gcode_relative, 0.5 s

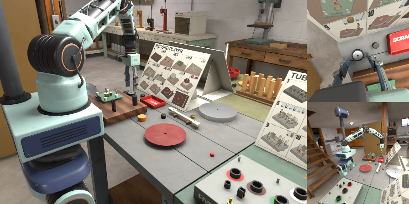R 511 405 57, -1 0 -100, 0 -100 0, 67. Base. Camera -134 -642 487, 56 73 -40, 79 -61 0

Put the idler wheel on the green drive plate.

G91 G1 X-0.3 Y0.2 Z-13.0
